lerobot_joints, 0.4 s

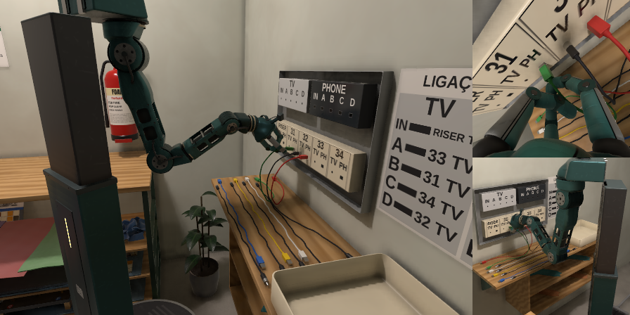R joints 44 6 118 23 -43 145, 477 -338 209, 53 -49 -69, -73 15 -67, 10, tips 0 30 106, 8 4 147, -2 1 144. Torso joints 751. Base. Camera -421 -826 493, 75 60 -30, 63 -78 1
{"j1.pos": 43.9, "j2.pos": 6.4, "j3.pos": 118.3, "j4.pos": 23.2, "j5.pos": -42.7, "j6.pos": 144.7, "grip.pos": 7, "thumb_x.pos": 0.0, "thumb_y.pos": 29.5, "thumb_z.pos": 105.9, "index_x.pos": 7.5, "index_y.pos": 4.4, "index_z.pos": 146.9, "middle_x.pos": -1.6, "middle_y.pos": 0.9, "middle_z.pos": 143.9, "t1.pos": 750.9, "forward.pos": 0.0, "left.pos": 0.0, "turn_left.pos": 0.0}

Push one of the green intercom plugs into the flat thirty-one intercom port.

{"j1.pos": 43.8, "j2.pos": 9.0, "j3.pos": 114.3, "j4.pos": 24.0, "j5.pos": -41.3, "j6.pos": 143.7, "grip.pos": 13, "thumb_x.pos": 0.0, "thumb_y.pos": 29.4, "thumb_z.pos": 104.9, "index_x.pos": -7.5, "index_y.pos": -4.7, "index_z.pos": 136.9, "middle_x.pos": 13.2, "middle_y.pos": -8.0, "middle_z.pos": 129.1, "t1.pos": 751.2, "forward.pos": 0.0, "left.pos": 0.0, "turn_left.pos": 0.0}
